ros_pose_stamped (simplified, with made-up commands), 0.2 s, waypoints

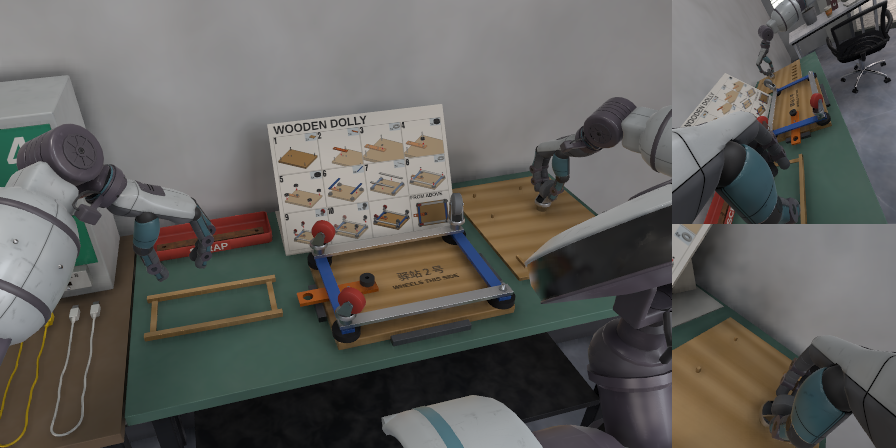R 901 -432 68, 0 0 -100, 100 6 0, 25, tips 22 34 154, 30 80 155, 5 79 155. L 658 433 214, 0 0 -100, -34 94 0, 42, tips 21 -27 153, 29 -90 155, 5 -89 155. Base. Camera -89 341 771, 80 -19 -57, -25 -97 -3
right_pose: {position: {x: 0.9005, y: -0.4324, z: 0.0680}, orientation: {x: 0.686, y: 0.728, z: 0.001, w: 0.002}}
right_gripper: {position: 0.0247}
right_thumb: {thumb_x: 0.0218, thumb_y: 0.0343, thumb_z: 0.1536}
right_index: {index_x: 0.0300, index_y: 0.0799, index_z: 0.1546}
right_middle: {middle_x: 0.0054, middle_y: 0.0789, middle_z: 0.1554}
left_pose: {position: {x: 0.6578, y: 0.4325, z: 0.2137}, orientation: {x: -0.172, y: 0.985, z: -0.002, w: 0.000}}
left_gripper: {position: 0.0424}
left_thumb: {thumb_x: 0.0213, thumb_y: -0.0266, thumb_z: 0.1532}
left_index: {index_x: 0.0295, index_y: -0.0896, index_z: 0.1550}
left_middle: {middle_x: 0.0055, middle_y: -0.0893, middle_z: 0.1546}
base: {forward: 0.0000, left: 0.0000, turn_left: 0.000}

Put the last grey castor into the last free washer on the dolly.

right_pose: {position: {x: 0.9004, y: -0.4324, z: 0.0679}, orientation: {x: 0.686, y: 0.728, z: 0.001, w: 0.001}}
right_gripper: {position: 0.0088}
right_thumb: {thumb_x: 0.0218, thumb_y: 0.0333, thumb_z: 0.1536}
right_index: {index_x: 0.0300, index_y: 0.0749, index_z: 0.1546}
right_middle: {middle_x: 0.0061, middle_y: 0.0790, middle_z: 0.1541}
left_gripper: {position: 0.0421}
left_thumb: {thumb_x: 0.0211, thumb_y: -0.0270, thumb_z: 0.1532}
left_index: {index_x: 0.0295, index_y: -0.0893, index_z: 0.1543}
left_middle: {middle_x: 0.0055, middle_y: -0.0897, middle_z: 0.1546}
base: {forward: 0.0001, left: 0.0000, turn_left: 0.000}
